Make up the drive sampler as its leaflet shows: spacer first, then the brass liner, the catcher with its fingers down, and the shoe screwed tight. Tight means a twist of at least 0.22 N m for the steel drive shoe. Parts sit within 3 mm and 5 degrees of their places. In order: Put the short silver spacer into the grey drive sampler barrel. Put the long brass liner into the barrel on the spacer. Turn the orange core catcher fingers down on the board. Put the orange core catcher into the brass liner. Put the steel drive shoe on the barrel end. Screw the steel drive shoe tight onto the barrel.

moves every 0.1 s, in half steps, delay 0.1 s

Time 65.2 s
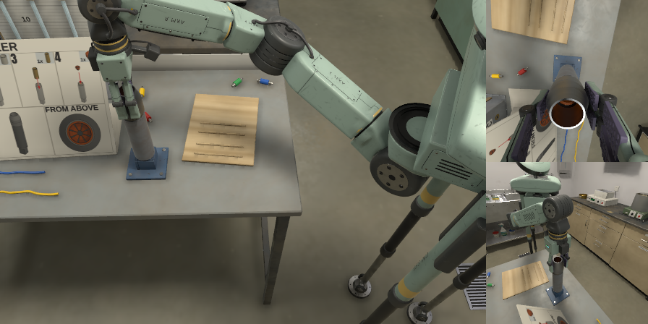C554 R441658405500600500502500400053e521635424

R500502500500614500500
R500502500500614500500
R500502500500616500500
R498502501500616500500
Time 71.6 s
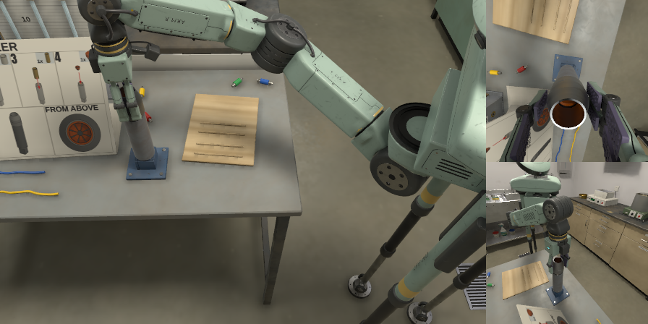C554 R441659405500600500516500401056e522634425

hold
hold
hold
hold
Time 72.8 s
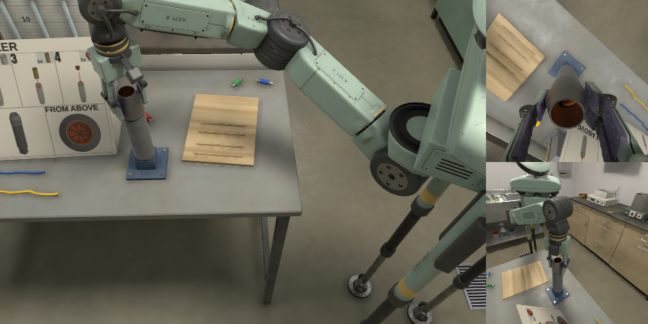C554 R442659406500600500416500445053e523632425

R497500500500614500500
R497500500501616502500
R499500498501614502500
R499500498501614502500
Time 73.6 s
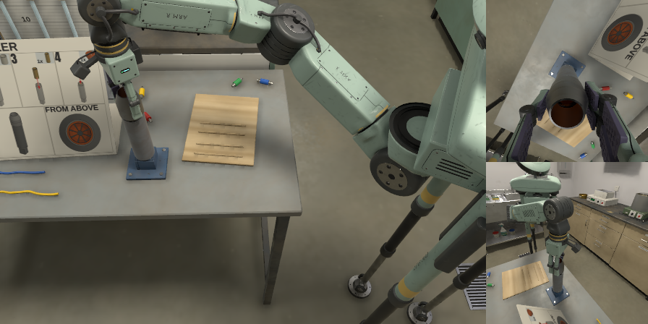C554 R442659405501600500454500589053e524628424

R498500501501614502500
R498500501501616502500
R498500501501614502500
R500500503500614500500
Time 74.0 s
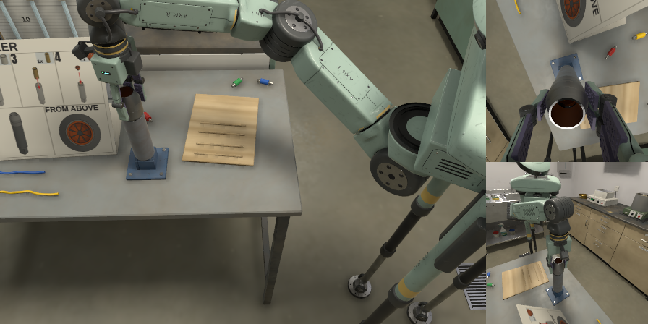C554 R442659405500600500535500594053e525625423

R500500503498618501500
R498500501501618502500e504494499
R498500501501616502500e501500502
R500500500500616500500e503498500
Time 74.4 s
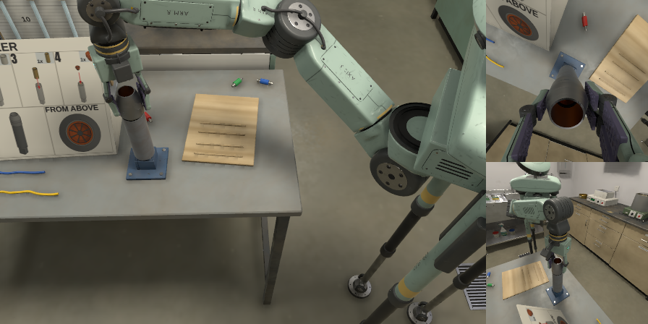C554 R442659405500600500593500537053e526623422

R498502501498616501500e501504504
R498502501500614500500e501504504
R500500503500618500500e503496500
R498500501501610502515e507488496
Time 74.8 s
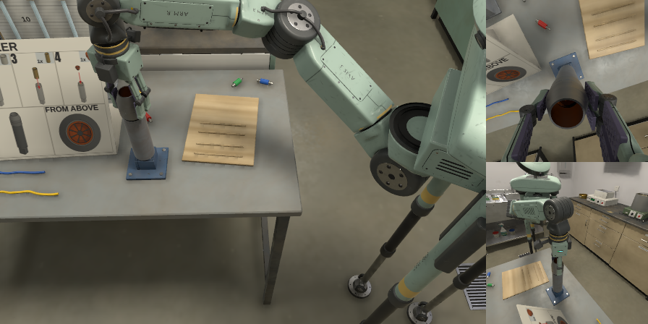C554 R441659405501600500590499457053e526623422

R498500501501568502509
R498500501
hold
R502500499500492500500
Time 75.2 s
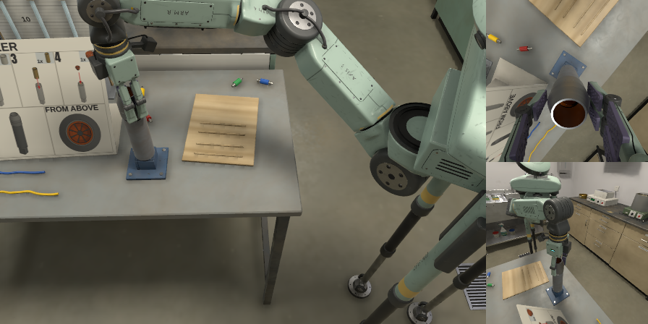C554 R441659405500600500556500417062e527622422

R502500499500454500500
R500500500500412500500
R500502500500390500500
R500502500500384500500
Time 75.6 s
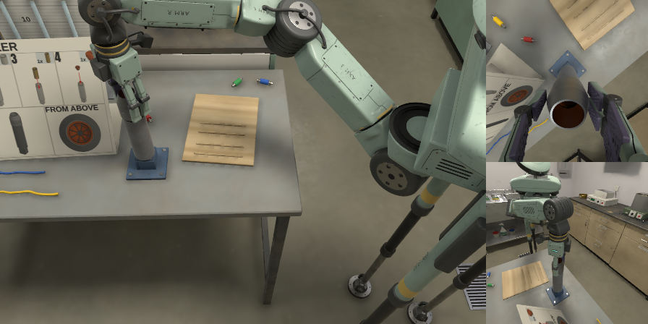C554 R441659405500600500579500439062e527623422

R500500500500382500500
R500500500500384500500
R500500500500384500500
R500500500500386500500
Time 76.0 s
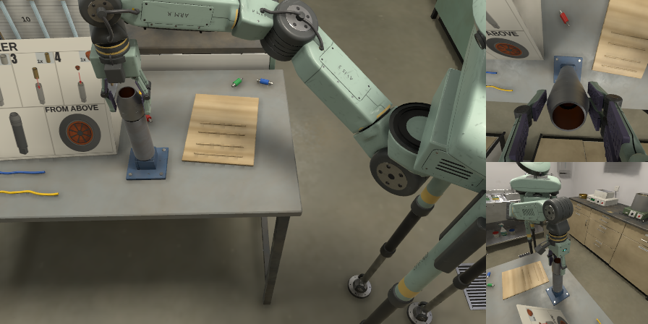C554 R441659405500600500598500519062e526626424

R500500500500386500500
R500500500500382500500
R500500500500384500500
R500500500500384500500
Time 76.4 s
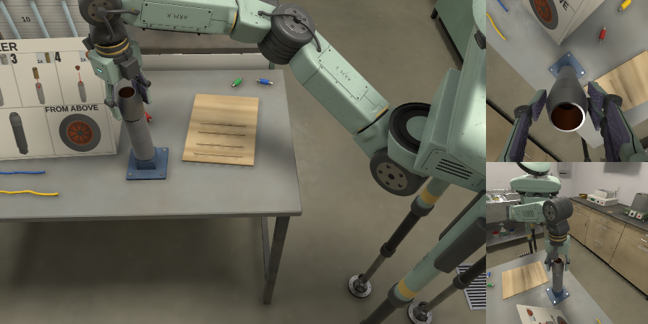C554 R442659405500600500553500585062e525629424

R500500500501386502500
R500500500501386502500
R501500502500382500500
R500500500500384500500
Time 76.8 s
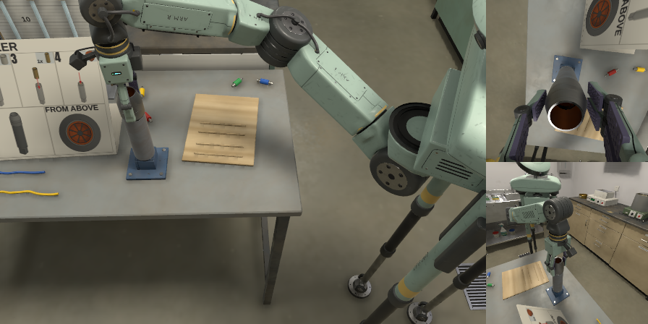C554 R442659406499600500473500596062e524631425

R500502500500386500500
R500500500500384500500
R500500500502384499500
R500500500502384499500
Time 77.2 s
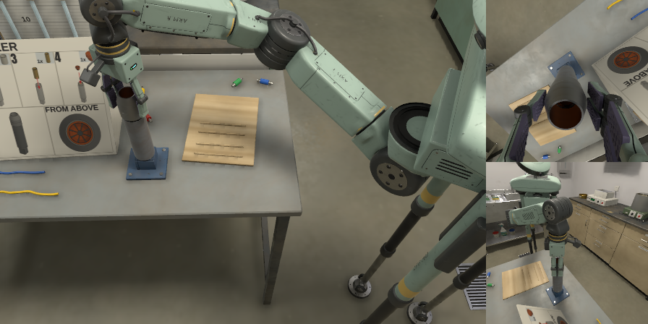C554 R442659406500600499410500544062e523633425

R500500500500384500500
R500500500500386500500
R500500500500384500500
R499500498500384500500
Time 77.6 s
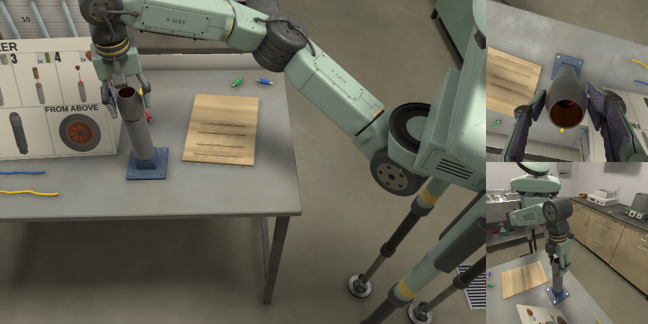C554 R442659406500600500407500463062e522634425

R499500498500384500500
R500500500500384500500
R500500500500382500500
R500500500500394500500
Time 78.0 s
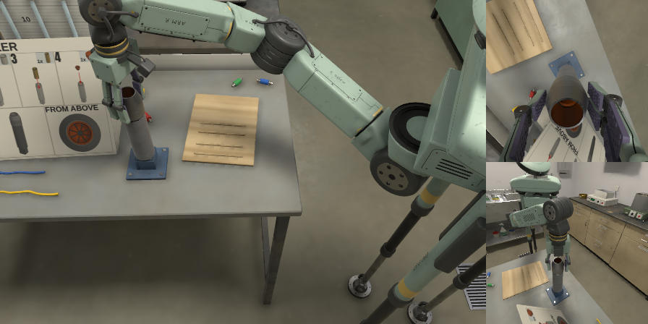C554 R441659405500600500465500406062e521636425

R500500500500432500500
R500500500500474500500
hold
R500500500500500500481
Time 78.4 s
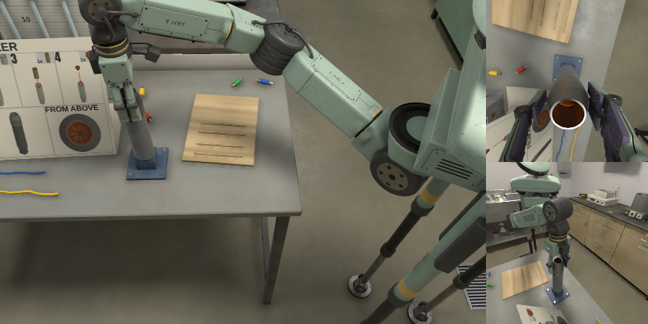C554 R441659405500600500516500401062e521636425

hold
hold
hold
hold
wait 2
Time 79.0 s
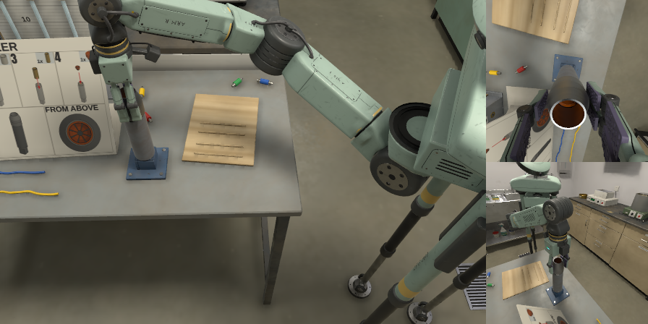C554 R441659405500600500516500401054e521636425

hold
hold
hold
R498500501500546500500
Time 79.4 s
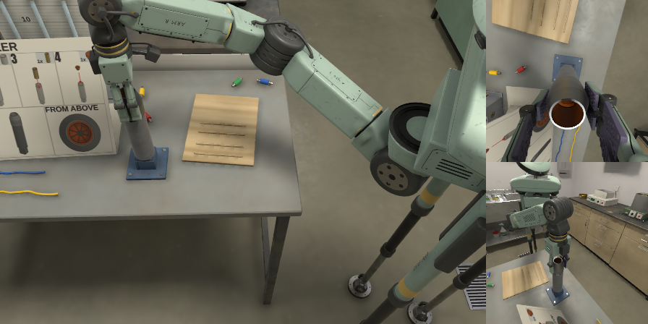C554 R441659405500600500516500401053e521636425

R498500501500594500500e507484499
R498500501500614500500e510478499
R500500500500614500500
R500500500500614500500
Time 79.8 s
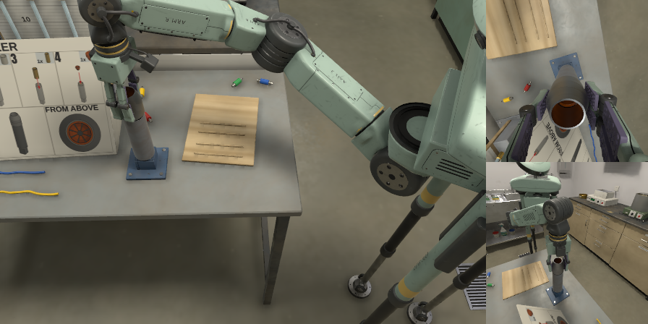C554 R441659405500600500463500407053e522634425

R500500500500616500500
R500500500500614500500
R500500500500614500500
R497500500500616500500
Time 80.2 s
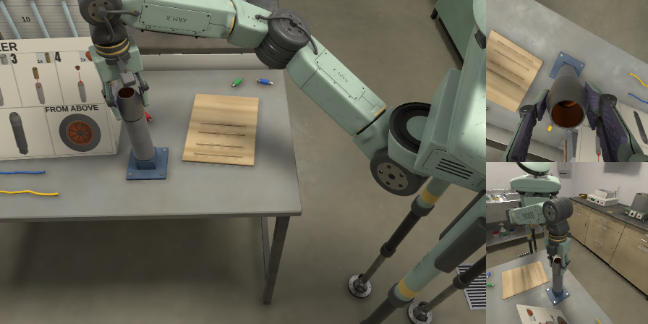C554 R442659406500600500407500463053e523632425

R497500500500616500500
R500500500501618502500
R500500500501616502500
R498500501501616502500e503498500
